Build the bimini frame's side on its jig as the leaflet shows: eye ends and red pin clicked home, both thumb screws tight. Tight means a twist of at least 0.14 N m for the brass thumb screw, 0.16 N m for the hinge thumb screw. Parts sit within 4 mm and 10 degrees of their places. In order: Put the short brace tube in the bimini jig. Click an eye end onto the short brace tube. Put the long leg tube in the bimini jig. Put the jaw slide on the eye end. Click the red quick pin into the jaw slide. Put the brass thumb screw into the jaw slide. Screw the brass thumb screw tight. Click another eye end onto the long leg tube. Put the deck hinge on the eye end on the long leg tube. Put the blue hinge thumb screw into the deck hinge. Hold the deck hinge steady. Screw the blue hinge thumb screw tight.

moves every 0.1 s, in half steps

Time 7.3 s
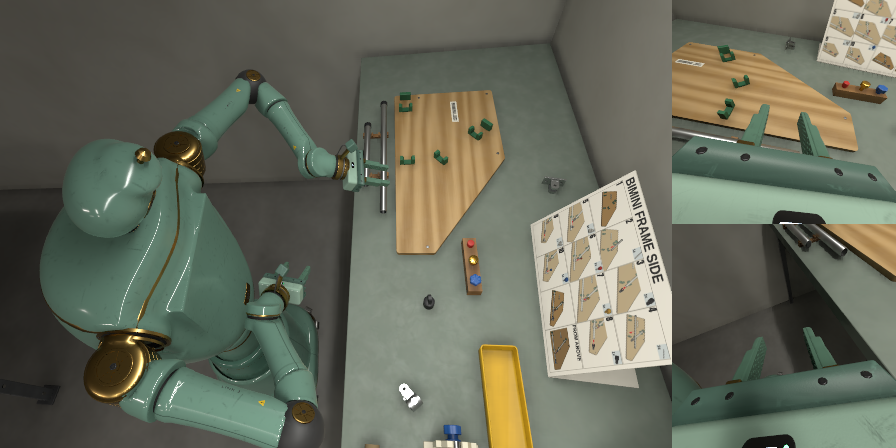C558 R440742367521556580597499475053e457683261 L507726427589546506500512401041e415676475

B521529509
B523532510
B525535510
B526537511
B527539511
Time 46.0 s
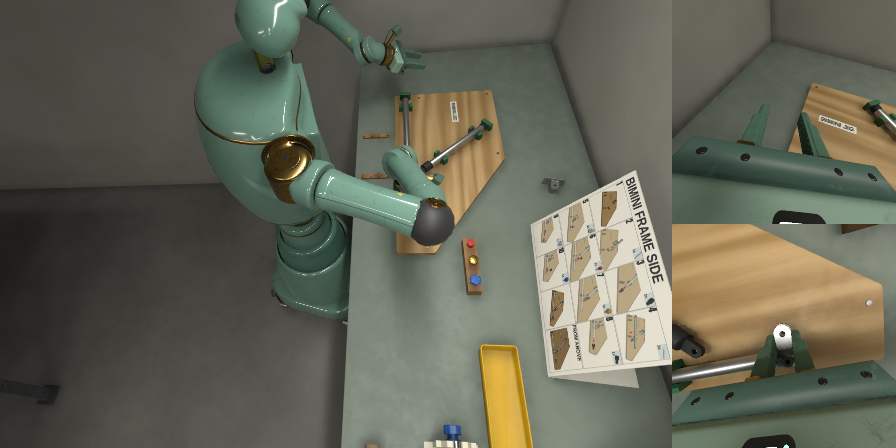C558 R528752413526597498494499400022e522668350 L545726546586546522519512403041e445676578

R504500540
R503498556
R503498562
R503500566
R503500564
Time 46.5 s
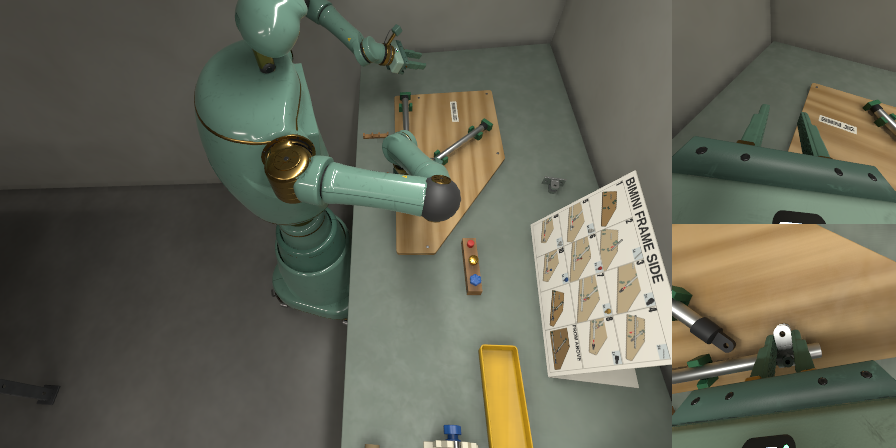C558 R529752428526597498494499400022e528668365 L545726546586546522519512403041e446676578

R503500558
R503500554
R502500540
R500500526
R500500512
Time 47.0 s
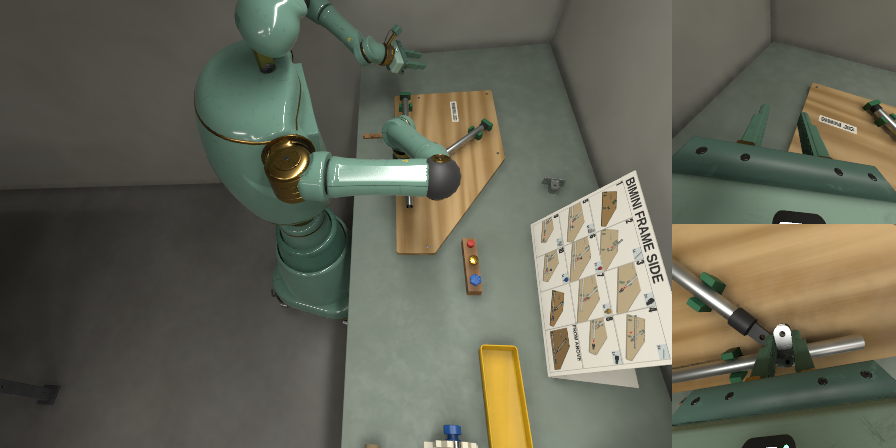C558 R530752440526597498494499400022e530669377 L545726546586546522519512403041e446676578

hold
hold
hold
hold
R502500508500500498500
R502500516
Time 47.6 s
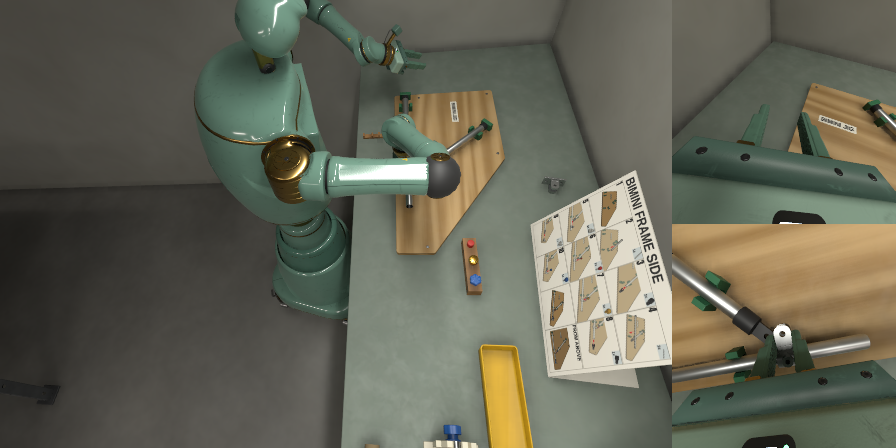C558 R530752442526596498494500400022e530669378 L545726546586546522519512403041e445676578

R502500520500500498500
R500500520
R500500518500500498500
R500498518
R500500512500500498500
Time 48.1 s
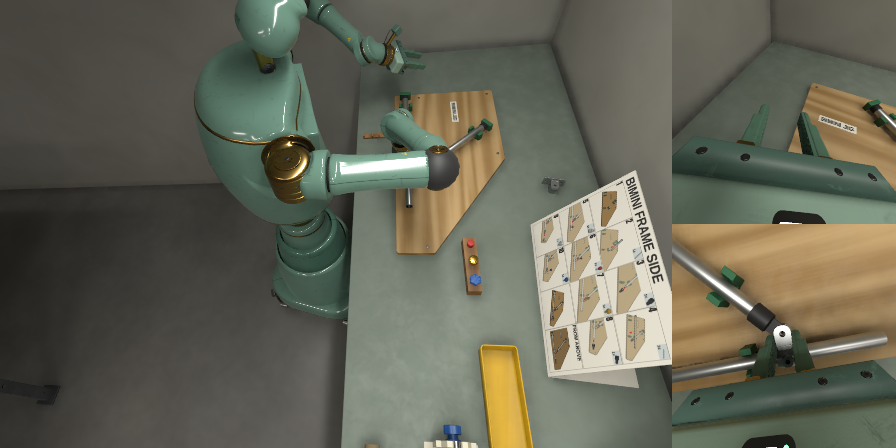C558 R530752447527596498494499400022e530669384 L545726546586546522519512403041e445676578

hold
hold
hold
hold
R500500500498500500516
hold
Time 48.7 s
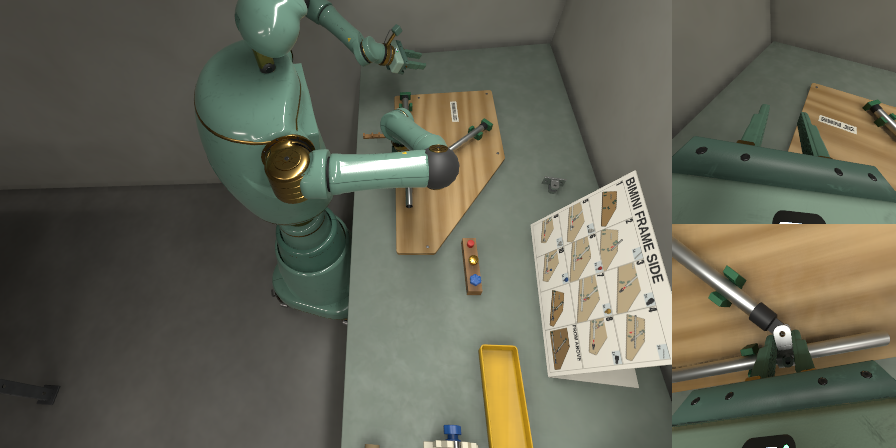C558 R530752447527596498494499400033e530669384 L545726546586546522519512403041e445676578

R500500500500500498500
hold
hold
hold
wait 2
R498476498
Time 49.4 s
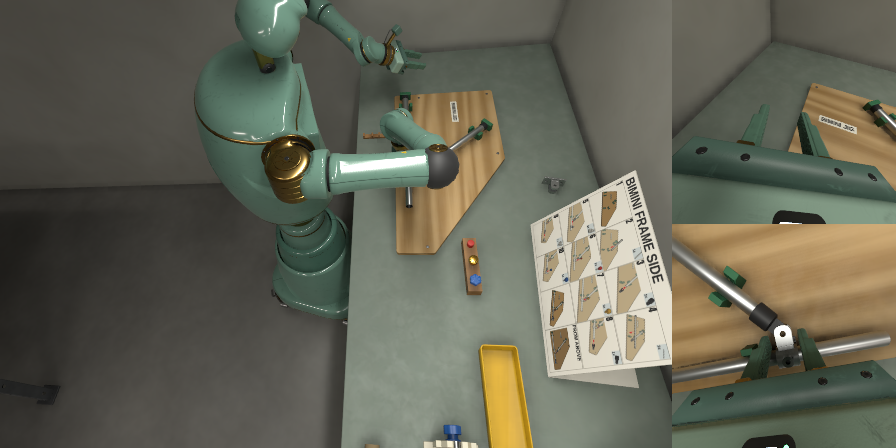C558 R530752447528596498494499400038e530669384 L545726546586546522519512403041e445676578

R500456492500500498500
R514454462498504490500
R529460426496506482503
R539472400494508478500
R541482388494510474506
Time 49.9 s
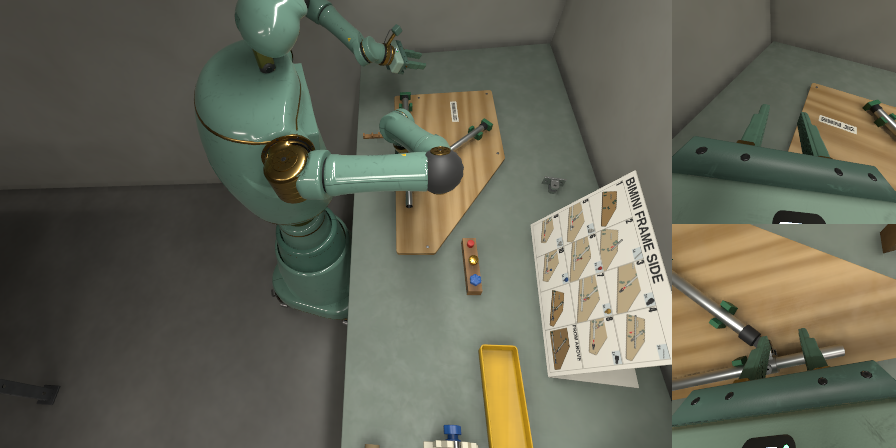C558 R536742433539592495490498400041e530660373 L545726546586546522519512402041e445676578

R541490384494510472500
R541494384494508472500
R545498387494508472500e463522404
R545498389494510470500e453538399
R543502390494510472500e441548397
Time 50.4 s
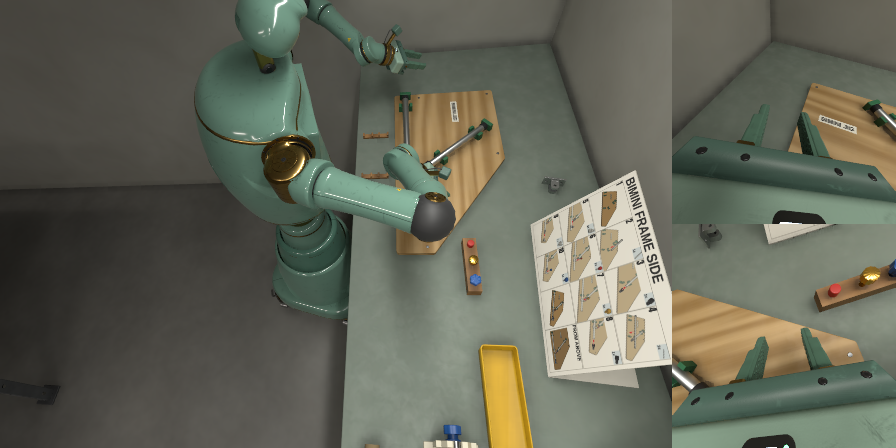C558 R548740403561579487482498402047e521663346 L545726546586546522519512402041e445676578

R541504396494508474504e435546407
R533506410496506476500e439538427
R525504430496504480500e453520447
R517502452498502488497e468508470
R508502470498502492500e482502482
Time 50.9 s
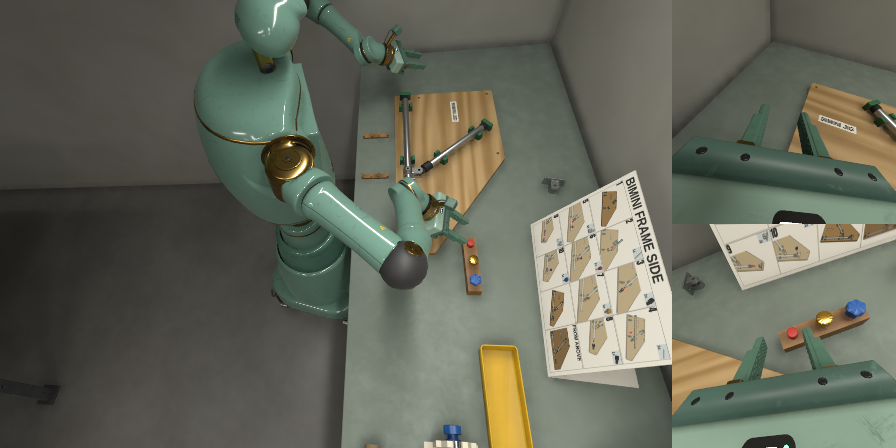C558 R556741382573566482477499403048e507671328 L545726546586546522519512403041e445675578

R504500484e490506492
R500500494e496502496
hold
hold
hold
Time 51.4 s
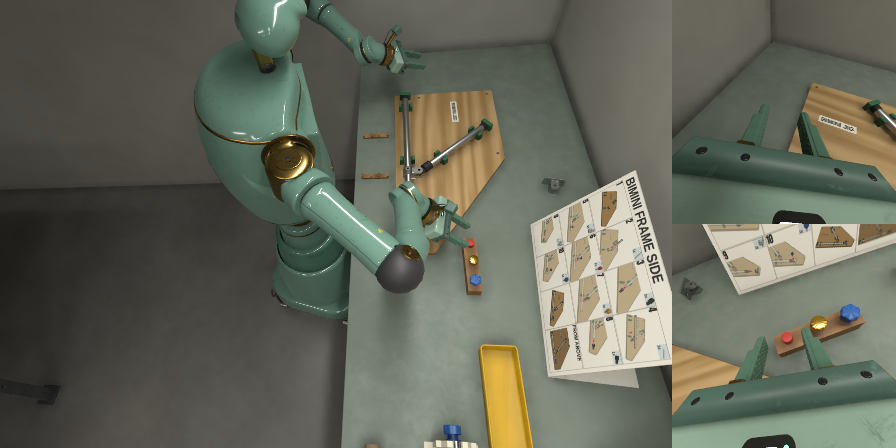C558 R557741380574564481476499403048e506671327 L545726546586546522519512403041e446675578

R508516496500500500493
R516532492500500500492
R518536492e502518504
R516532494e498524502
R510524496
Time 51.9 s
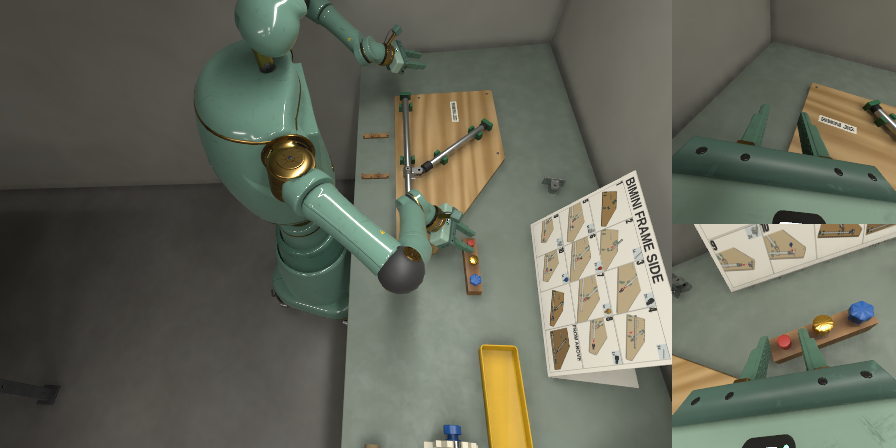C558 R561749378574564481476499403040e506675329 L545726546586546522519512403041e446675578

R506516496
R504506498
hold
hold
R498498500500500500460
hold
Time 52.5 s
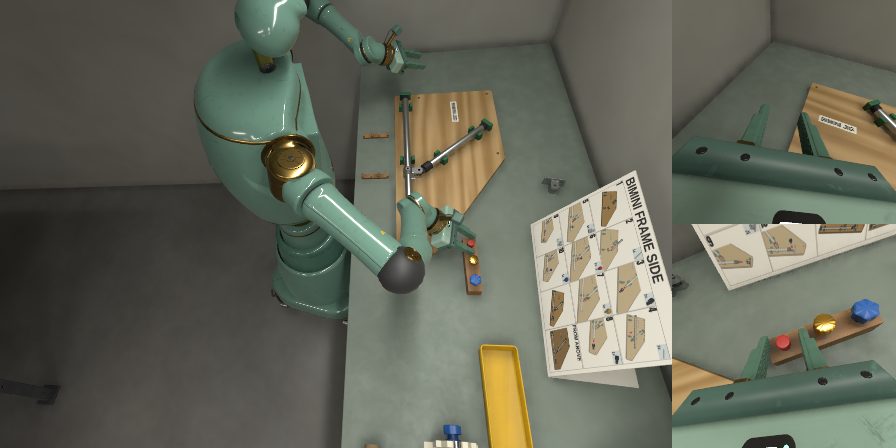C558 R561751378574564481476499403029e506676329 L545726546586546522519512403041e446675578

R500500500
hold
hold
hold
R500476498
R498452502500498500500
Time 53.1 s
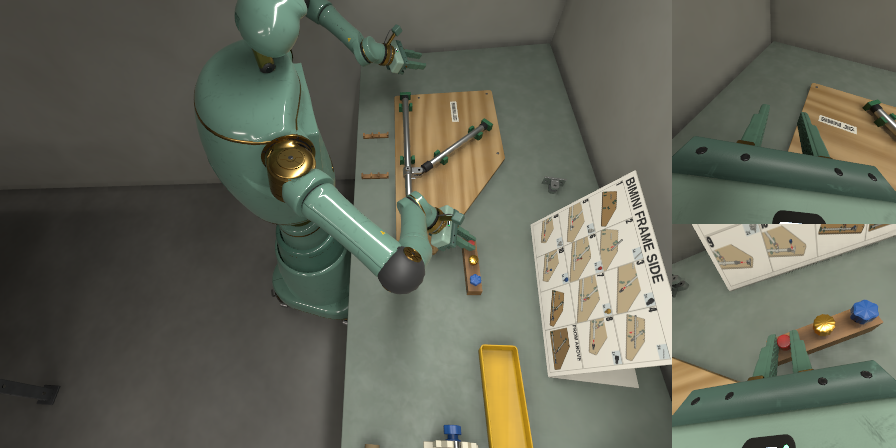C558 R561749378574564481476499403017e506675328 L545726546586546522519512403041e445675578

R490440522500492502500
R479444550500484504500
R469464586500470504500
R461484614500460504500e538496536
R455496623502456504500e545500549
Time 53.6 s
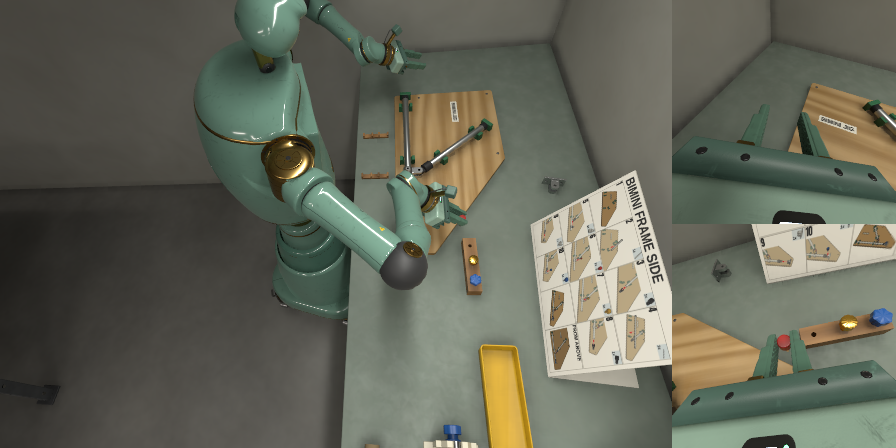C558 R555738395575567497497499400017e509672331 L545726546586546522519512403041e446675578

R453500625502454504500
R453502625502454502500
R451502625502454500500
R449502621502456498500
R451502615502458496500e537512572
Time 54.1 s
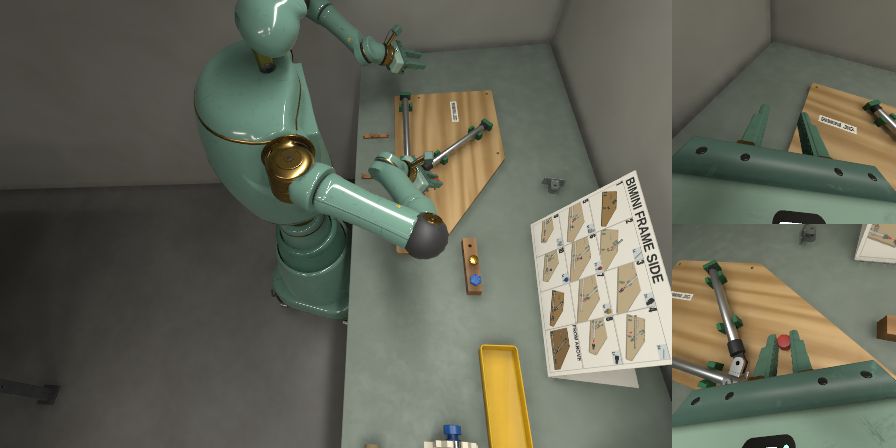C558 R541738429569567527538499407017e521675348 L545726546586546522519512403041e446675578

R459500598504464496500e529506564
R465498578504472496500
R475498552502480498500
R486498532502488498500
R494500516
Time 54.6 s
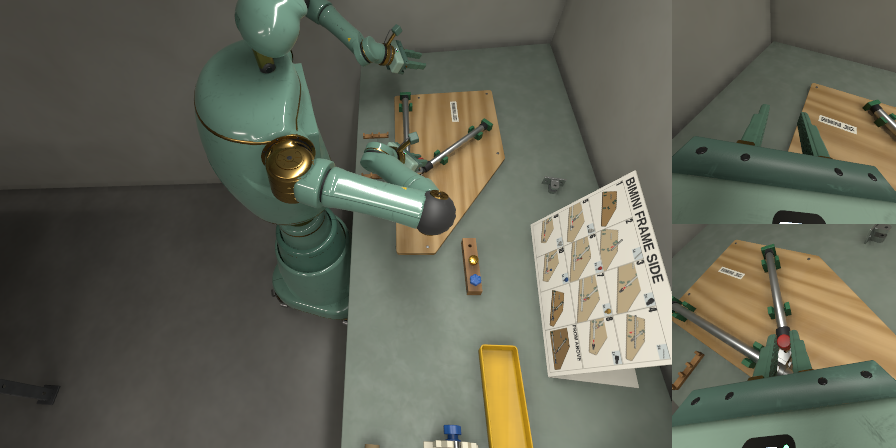C558 R533738447562564544558499419017e526677361 L545726546586546522519512403041e445676578

R498500504500498500500
hold
hold
hold
R500510500
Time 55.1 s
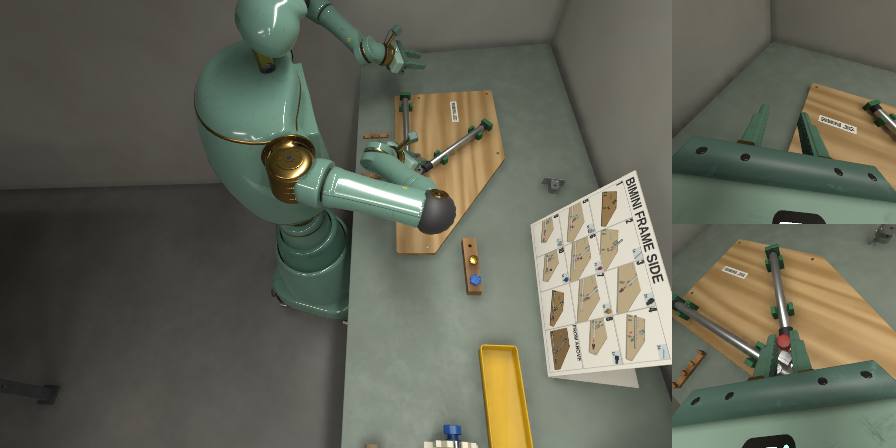C558 R533738448562564545559499419017e526677361 L545726546586546522519512403041e445676578

R500518500
R500518500
R500516498
R500514498
R500512500
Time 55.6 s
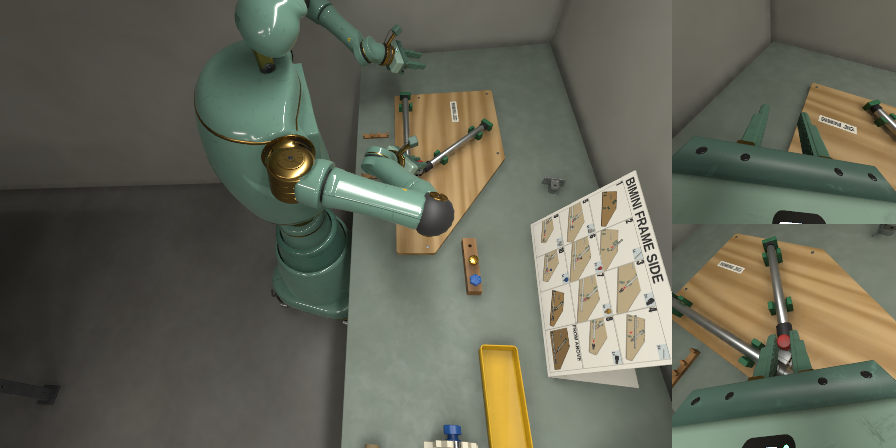C558 R533743448562564545559499419017e525680361 L545726546586546522519512403041e445676578

hold
R498502500
hold
hold
R500508500
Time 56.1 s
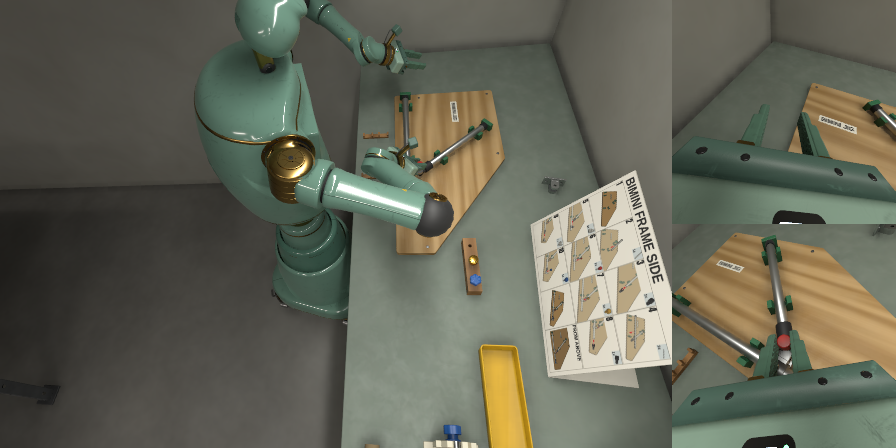C558 R533744448562564545559499419017e525681361 L545726546586546522519512403041e445676578

R500514500
R500518500
R500518500
R500518500
R500520500
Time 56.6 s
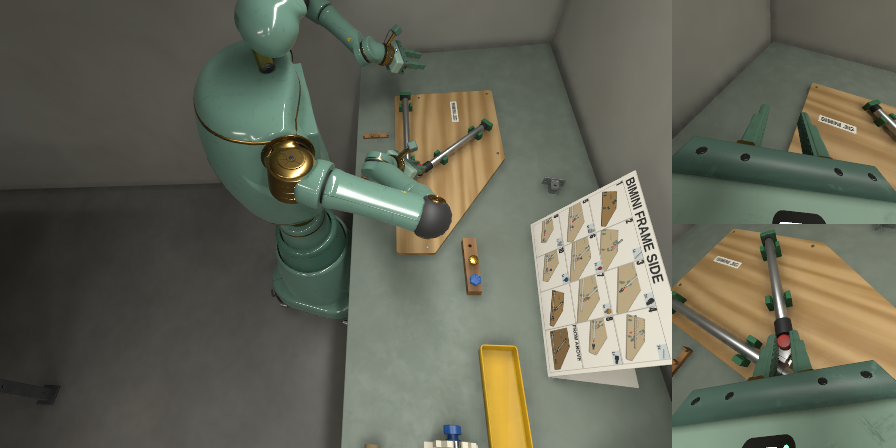C558 R533747448562564545559499419017e525683362 L545726546586546522519512403041e445676578

hold
hold
R500506500500500502523
R500504500
hold
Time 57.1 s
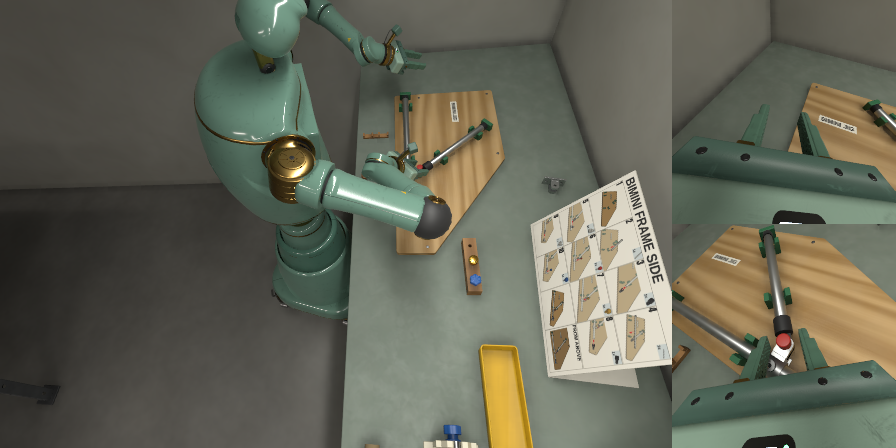C558 R533748448562564545559500419040e525684362 L545726546586546522519512403041e445676578

hold
hold
R498498500
hold
hold
R494478494
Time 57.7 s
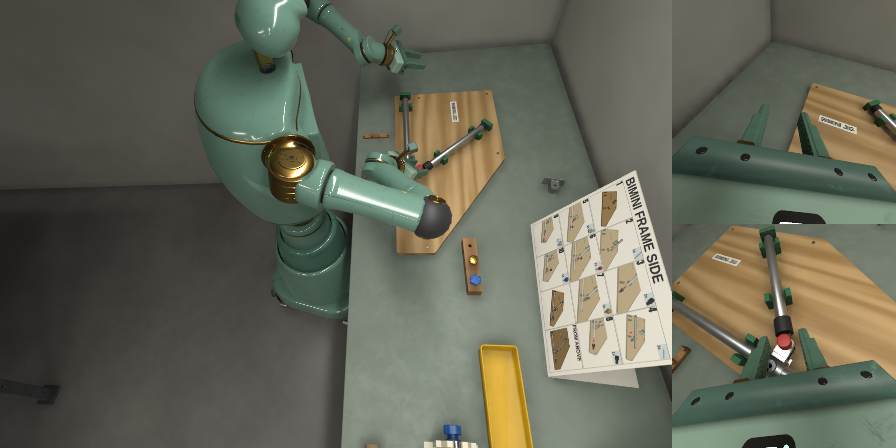C558 R533748448562564545559500419040e525684362 L545726546586546522519512403041e445676578

R492458482498500502500
R505450452494500512500e495432452
R521448420488502520505
R531454400486504526500
R535462392484506530503
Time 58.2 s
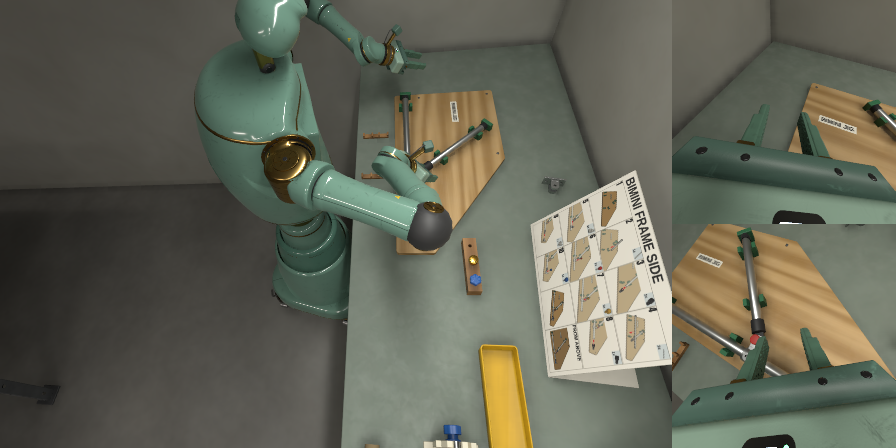C558 R538735429552577538557501418049e521665346 L545726546586546522519512402041e445676578

R537470388482508532500e435436409
R537478384482508534503e431464419
R537486382482506534500e435490431
R537494382482506532500e449500451
R537506380480508532500
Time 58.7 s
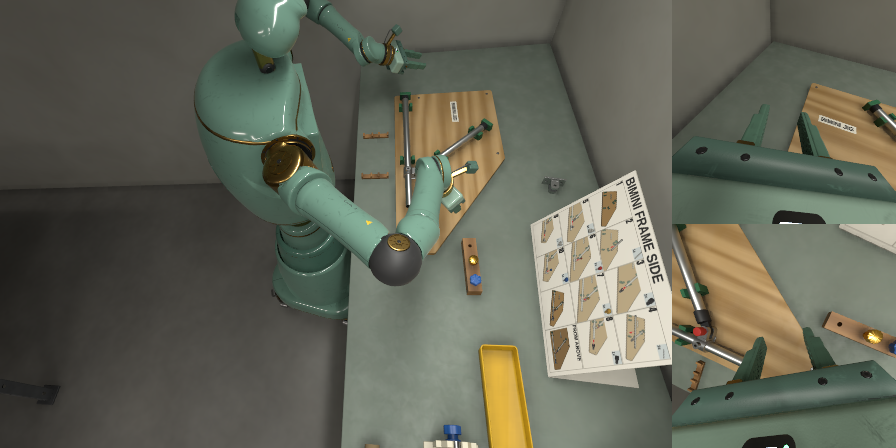C558 R548731398528594521552503414052e504657325 L545726546586546522519512403041e445676578

R539516380480508532500
R539522386480508530500
R537526394482506528500e506512504
R531526408484506524500
R523524426486504518500
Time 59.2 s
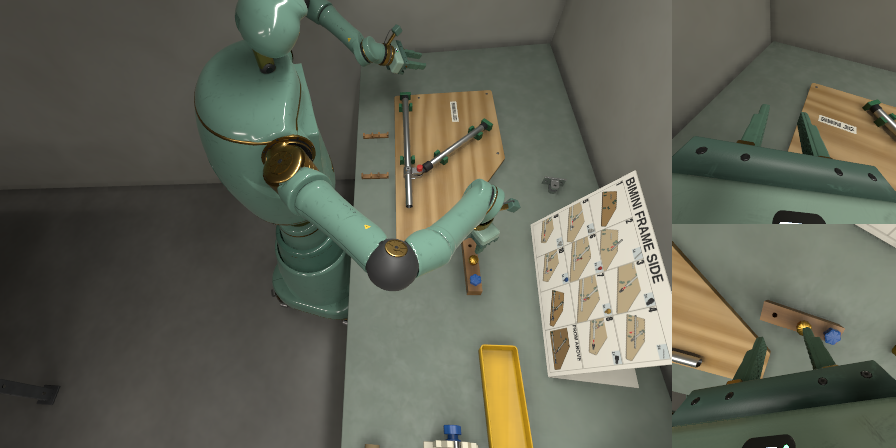C558 R558738371505600504546502411052e502658324 L545726546586546522519512403041e445676578

R515518448490502512500
R508510468492502508500
R504504484
hold
hold
hold
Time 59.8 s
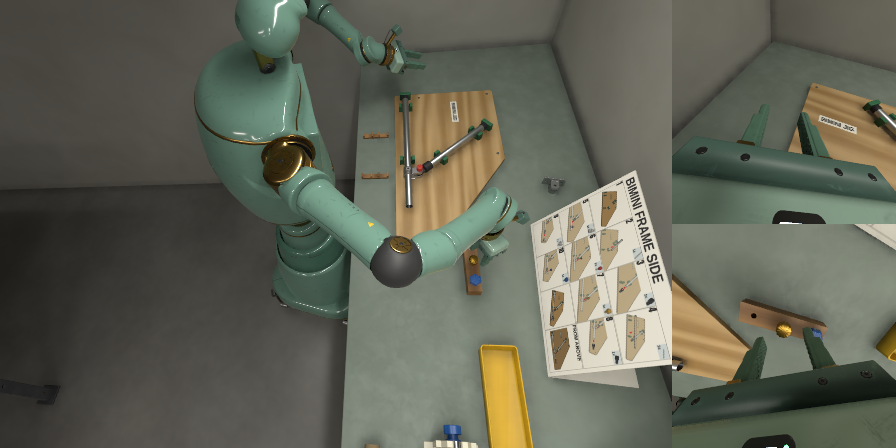C558 R559740365500600500545500411052e504659326 L545726546586546522519512403041e445676578

hold
R498518498500500500494
R496536498500500500492
R498542498
R500536500
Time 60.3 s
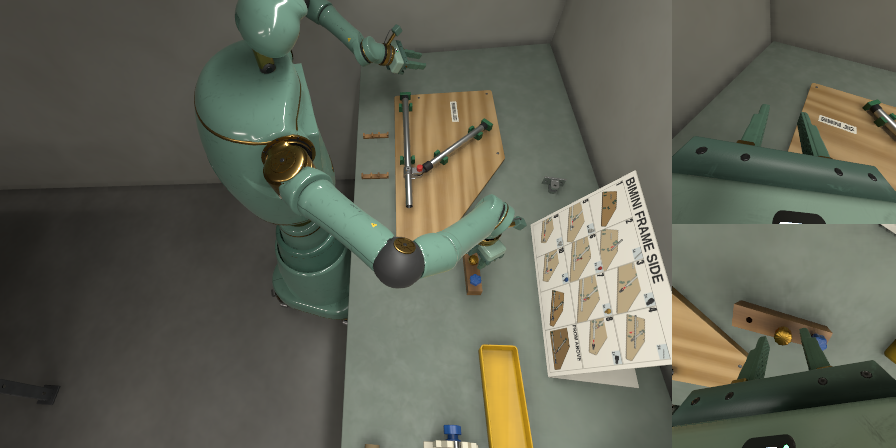C558 R559747365500600500545500411044e505662326 L545726546586546522519512403041e445676578

R498526500
R498516500
hold
R500502500
hold
R500500500500500500460
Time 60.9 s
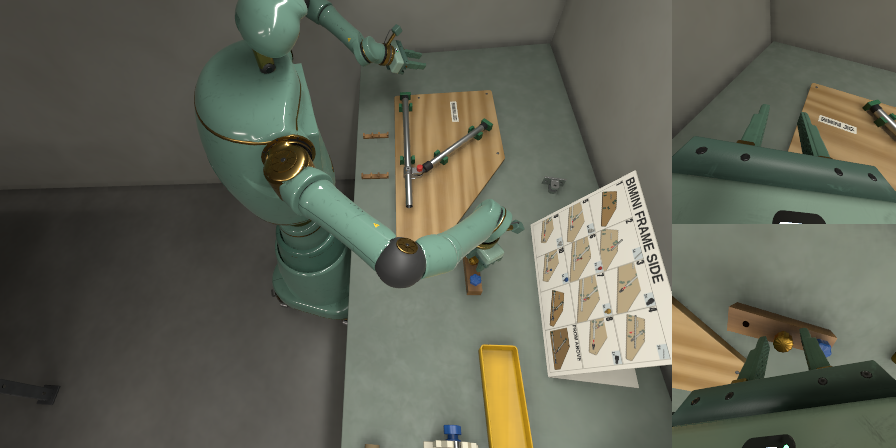C558 R559750365500600500545500411044e506663327 L545726546586546522519512403041e445676578

R498498500500500500460
R498498500500500500460
hold
hold
R500500500500500500464
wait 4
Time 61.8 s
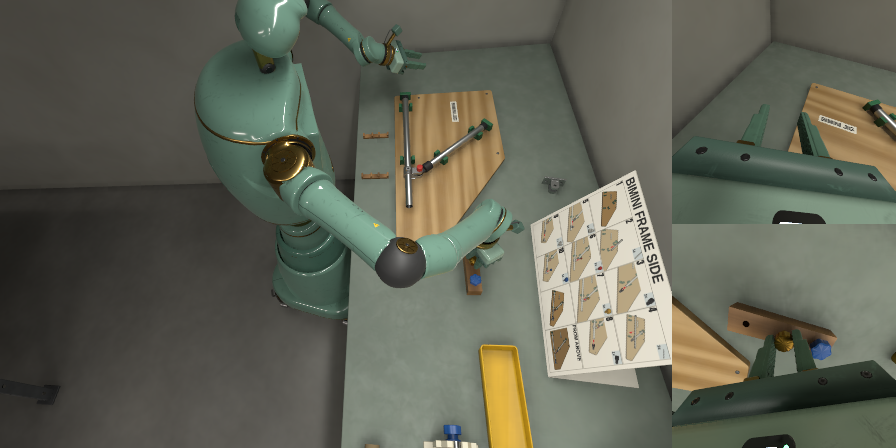C558 R559750365500600500545500411024e506663327 L545726546586546522519512403041e445676578

R498476500
R496450504
R486440528500488500500
R475448556500474500500e502474504
R463472588500460500500e522476522
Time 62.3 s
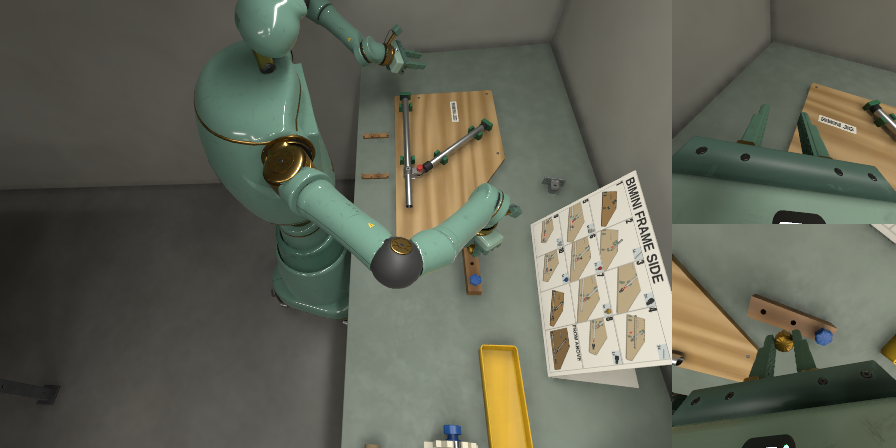C558 R556739371501600500553499415024e504659326 L545726546586546522519512403041e445675578

R453494611500450502500
R449502617500446502500
R449502617502446500500
R449498619502446500500
R451494621502446500500e553488581
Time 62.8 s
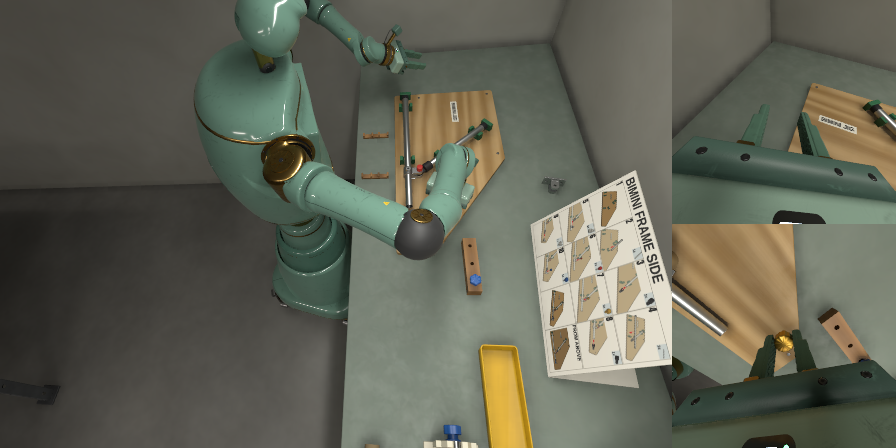C558 R543739402501600499587499451024e516657340 L545726546586546522519512403041e446675578

R451494623500446502500e553490591
R451494623500446502500e549498601
R449496621502446500500e541502602
R451494615504448500500
R457496600502456500500
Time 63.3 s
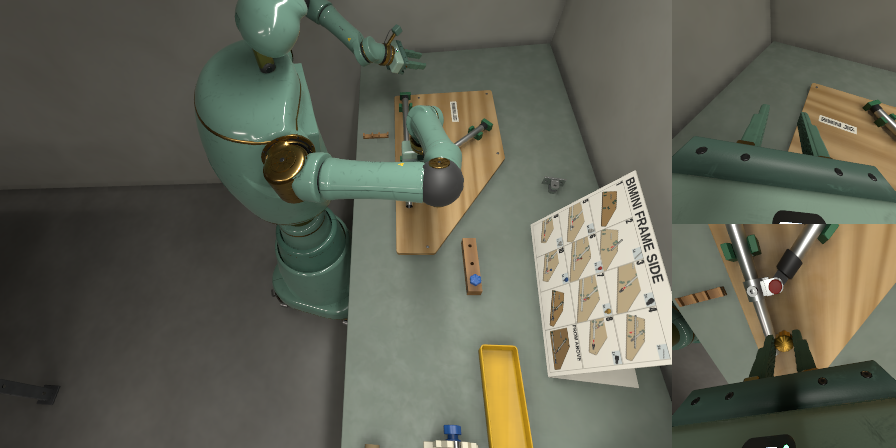C558 R530738431500600499600500494024e528656367 L545726546586546522519512403041e446676578

R467500580502466500500
R475502554502476500500
R486500532502486500500
R492500514
R496500504500498500500
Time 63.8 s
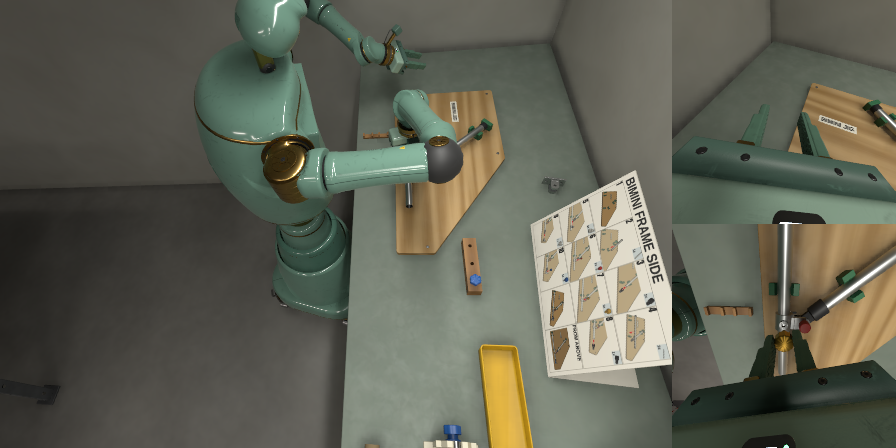C558 R523738447500600500598500519024e530658379 L545726546586546522519512403041e446676578

hold
hold
hold
R500512500502500500500
R502524500504500500500
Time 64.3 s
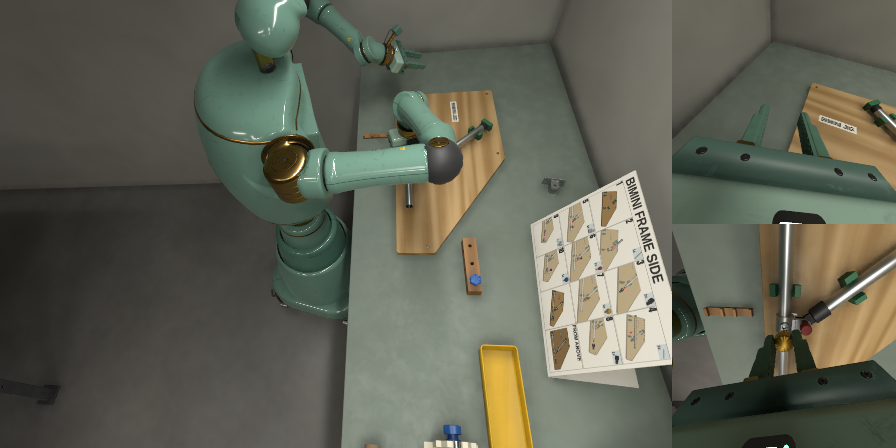C558 R523740448500600501598500520024e530659380 L545726547586546522519512403041e445676578

R502524498
R500516498
R500512500
R500512500
hold
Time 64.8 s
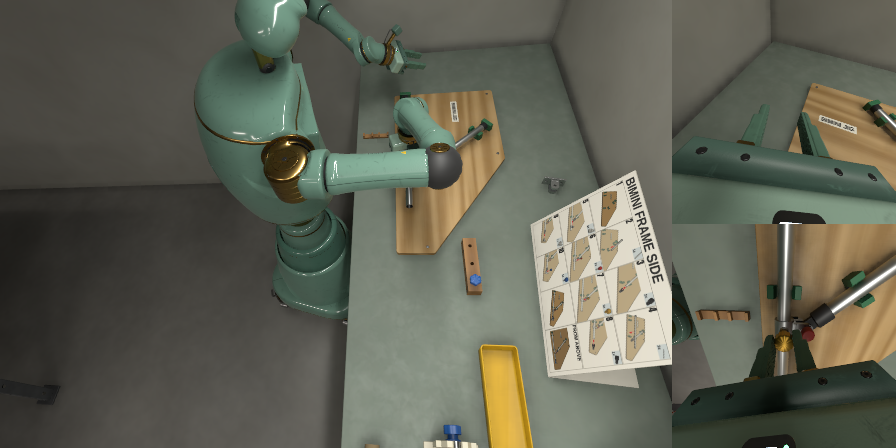C558 R523744448500600501598499520024e530663379 L545726547586546522519512403041e445676578

hold
R500502498500546500500
R500502498500594500500e500476510
R500502498500612500500
R500502498500612500500
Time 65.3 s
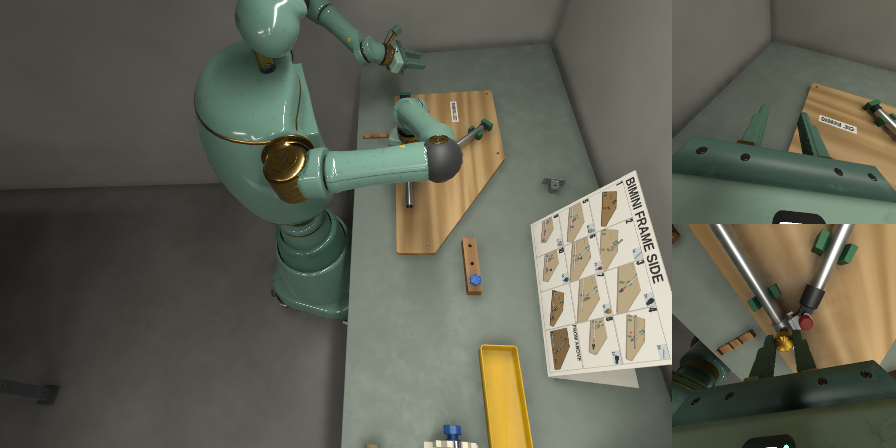C558 R523744448501600501590500456024e530659381 L545726547586546522519512403041e445676578

R500502498500614500500
R500502498500614498500
R500502498498614498500e496466524
R500502498498614500500
R500502498500614500500
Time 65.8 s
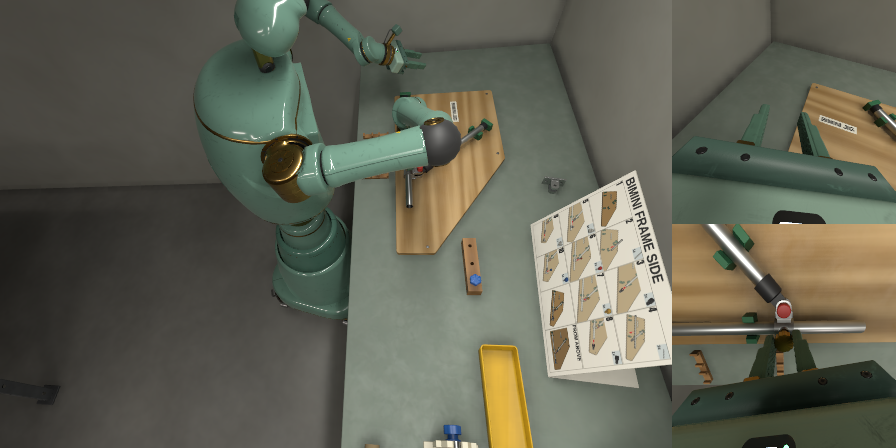C558 R524744447501600500504500400024e529651386 L545726547586546522519512403041e446675578

R500502498500612498500
R500502498498612500500e494470524
R500502498498612500500
R500502498498612500500
R500502498500614500500e496488512
